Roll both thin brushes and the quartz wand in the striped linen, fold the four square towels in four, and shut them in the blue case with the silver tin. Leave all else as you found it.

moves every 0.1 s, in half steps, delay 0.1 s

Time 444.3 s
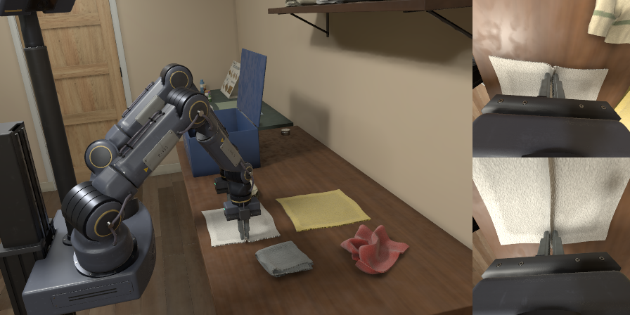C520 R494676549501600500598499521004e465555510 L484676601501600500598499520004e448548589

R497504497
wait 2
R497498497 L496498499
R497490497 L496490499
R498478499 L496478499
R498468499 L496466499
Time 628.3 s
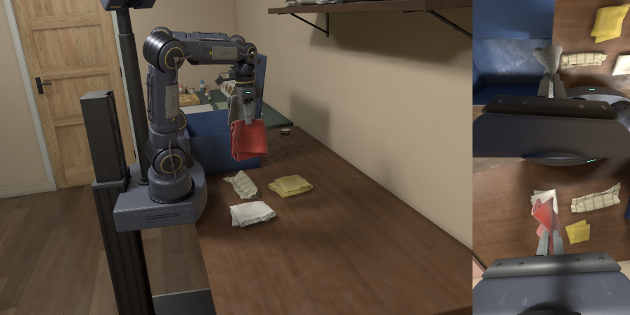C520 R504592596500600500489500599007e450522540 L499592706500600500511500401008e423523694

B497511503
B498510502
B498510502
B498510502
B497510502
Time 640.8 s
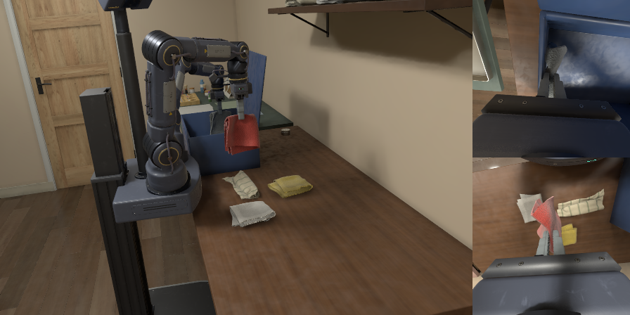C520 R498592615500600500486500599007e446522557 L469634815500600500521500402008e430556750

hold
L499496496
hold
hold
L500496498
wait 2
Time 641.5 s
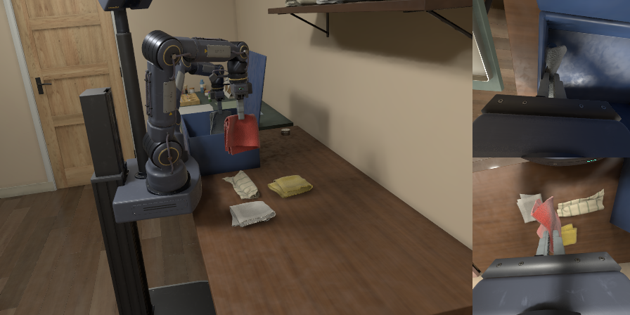C520 R498592615500600500486500599007e446522558 L470633815500600500521500402008e430555750

hold
L499500496
L499502494504498501500
L500506492507498502500
L501508489509500502500
L501512487511500501500
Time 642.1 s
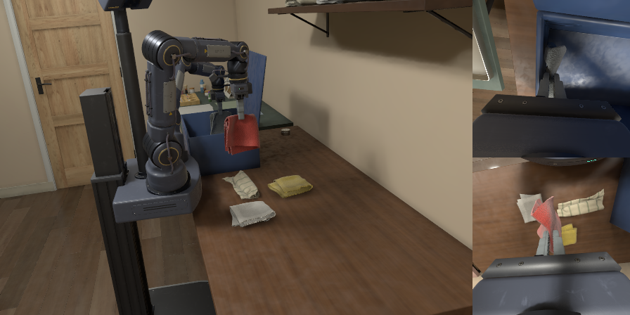C520 R498592615500600500486500599007e446522558 L470635814499600503521503402008e430554749

L498512486513498503500
L500512485513498503500
L502512485513500503500
L502514483513500503500
L502514483513500503500
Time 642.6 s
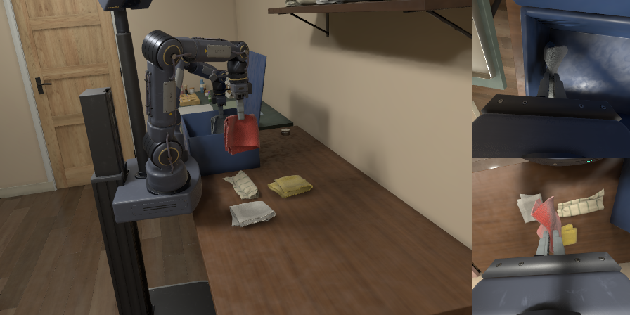C520 R498592615500600500486500599007e446522558 L471639811497599514521514403007e429549745

L504516483513500503500
L503518479513500503500
L502518477513500503500
L504518474513500503500e505490488
L504520474515500502500
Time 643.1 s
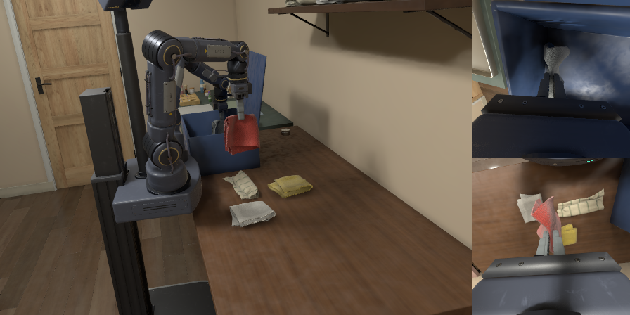C520 R498592615500600500486500599007e446522558 L472644806494597525520526406007e431545742

L506520474515500502500
L504520474513500503500
L503520472513500503497
L504520474513500503500
L505520472513500503500
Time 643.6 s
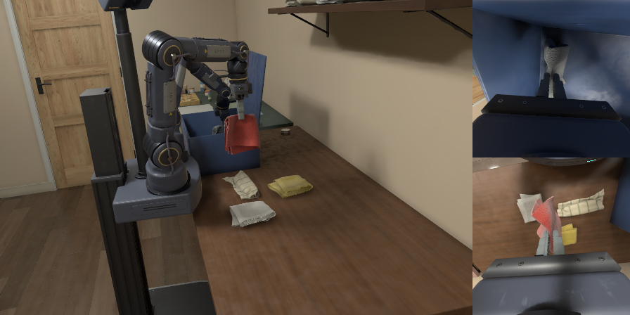C520 R498592615500600500486500599007e446522558 L473650799492593537520537409007e434543738

L503522472513500503500
L504522474513500503500
L504520474513500503500
L503520472511500503500
L505520472511500503500
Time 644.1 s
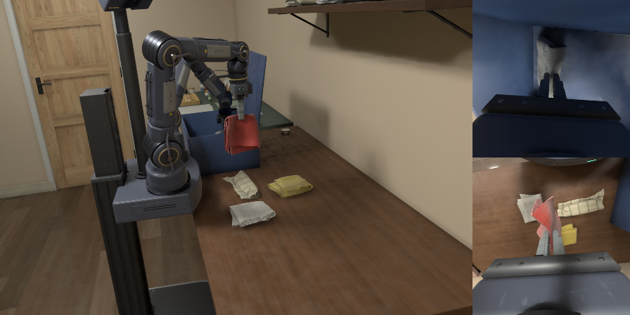C520 R498592615500600500486500599007e446522558 L475656793490588547518548414007e441543735

L506520474511500503500
L506520474513500503500
L503522472511500501500
L503522472509500502500
L503522472509498502500
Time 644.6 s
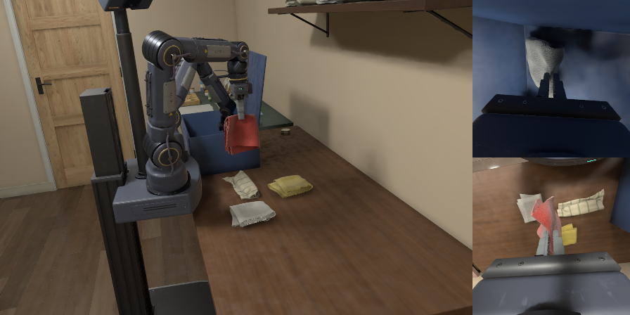C520 R498592615500600500486500599007e446522558 L476662786489583554517556419007e450545733

L504518476
L503516481504500501500
L500512485e507510504
L499508490e501508506
L499502494e501504504
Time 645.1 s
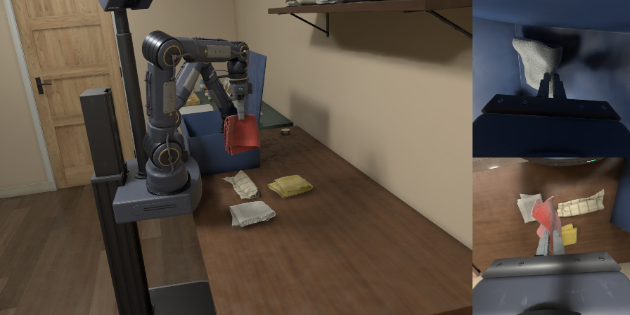C520 R498592614500600500486500599007e446523557 L477667781487581558517559421007e456548733

L499500496e502500501
Le502500500
hold
hold
hold
L500500500500500500505
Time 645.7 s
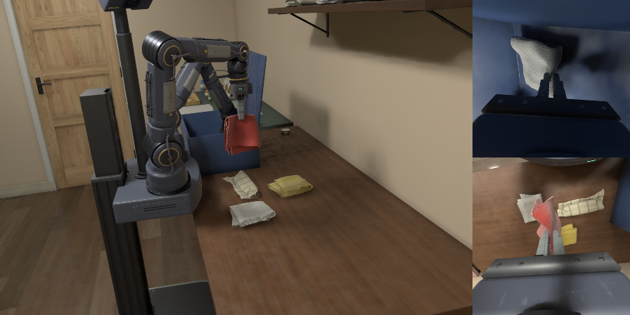C520 R498592615500600500486500599007e445523557 L477668780487581558517559421007e456548733

L500504500500500500517
L498506499
L498504499500500500529
hold
hold
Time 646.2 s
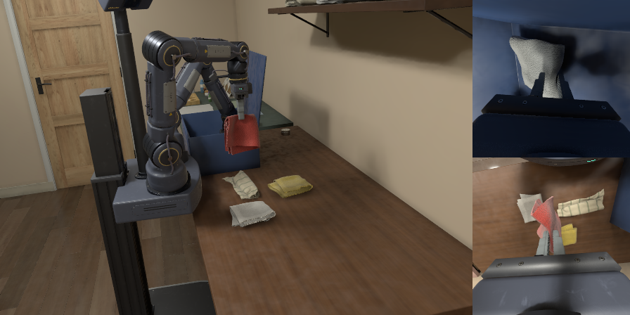C520 R498592615500600500486500599007e446523557 L477669780487581557517559421032e456549733

hold
L498498499500500500504
hold
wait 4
L500500498
hold
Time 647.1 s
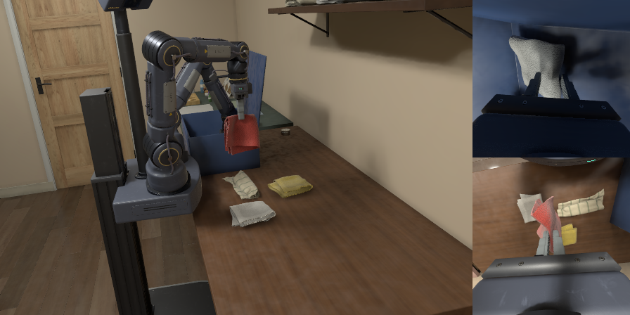C520 R498592615500600500486500599007e446523557 L477669780487581557517558421040e456549734

hold
L498498500
hold
L498498499
L499492494
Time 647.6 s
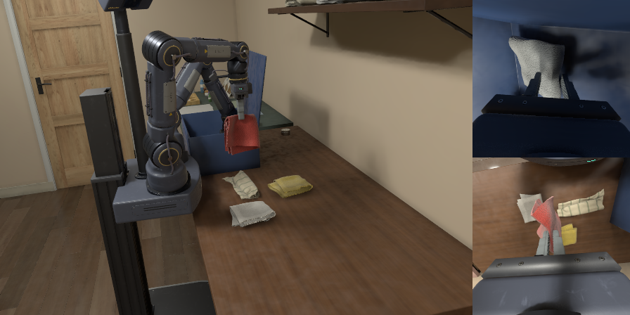C520 R498592615500600500486500599007e446523557 L477669781487581557517558421040e456550734

L501482489
L502472483501500498500
L501464481500500498504
L499456488493500498500
L495452497487500497503
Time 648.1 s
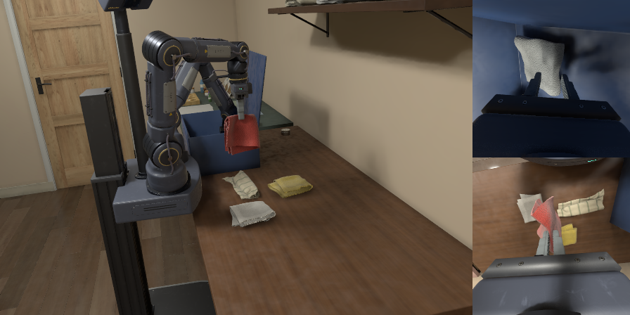C520 R498592614500600500486500599007e445523557 L478663777488582557518558420040e454546731

L490458509483500496500
L488466518480500495500
L487468524478500495500
L487468524478500495503
L487468524478500495500
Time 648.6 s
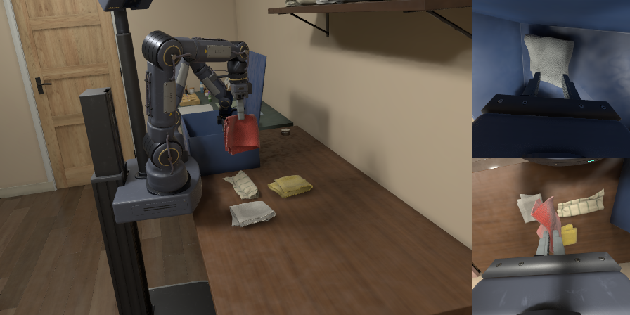C520 R498592615500600500486500599007e446523558 L475653781491590542520543412043e441539731

L487468522478500495506
L487468522478500495500
L489468521478502495503
L488468519480502495500
L486470516480500495504
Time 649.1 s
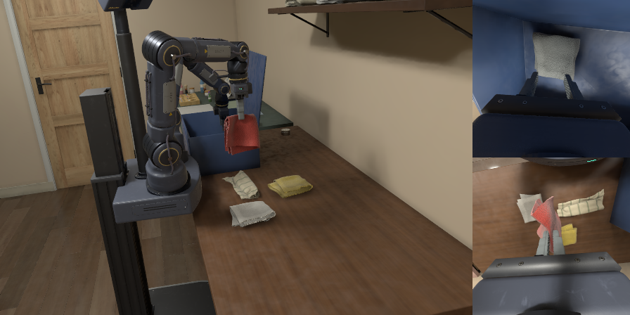C520 R498592615500600500486500599007e446523558 L473645788495597523521524405052e431538733

L485470514478500495500
L485472514478500495500
L486476512480500495500
L490480509484500496503
L491482506489500499500
